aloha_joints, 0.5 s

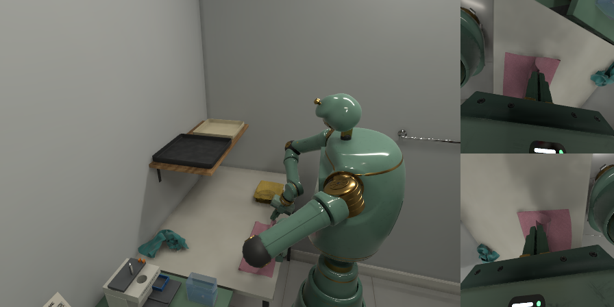R joints 63 37 -113 129 48 -101 46, 322 -136 72, 45 0 -89, -89 -4 -45, 2. L joints 71 38 -123 130 45 -96 55, 317 155 70, 45 0 -89, 89 4 45, 2. Torso joints 392. Base. Camera 144 1048 1010, 29 -85 -43, -95 -30 -3
[1.235, 0.659, -2.150, 2.273, 0.784, -1.677, 0.963, 0.02, 1.099, 0.650, -1.971, 2.243, 0.831, -1.764, 0.807, 0.02, 0.392, 0.000, 0.000, 0.000]

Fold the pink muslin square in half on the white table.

[1.396, 0.687, -2.081, 2.262, 0.992, -1.565, 0.798, 0.03, 1.235, 0.665, -1.877, 2.230, 1.061, -1.716, 0.681, 0.05, 0.392, 0.000, 0.000, 0.000]
